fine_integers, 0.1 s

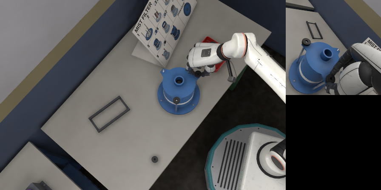R 504 -227 1054, 0 0 -100, 100 9 0, 10, tips 22 45 176, 22 89 179, 10 63 98, -14 59 88, -31 58 79. Camera 474 298 2308, 18 -27 -95, -95 -29 -9
50362,-22710,105394,-21207,-23118,-34,1049,2176,4464,17647,2196,8948,17874,973,6338,9812,-1426,5894,8808,-3069,5834,7901

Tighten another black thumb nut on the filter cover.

50321,-22673,105413,-21209,-23104,-17,1632,2213,3968,17645,2208,9261,17879,969,6332,9817,-1428,5895,8826,-2997,5843,7815
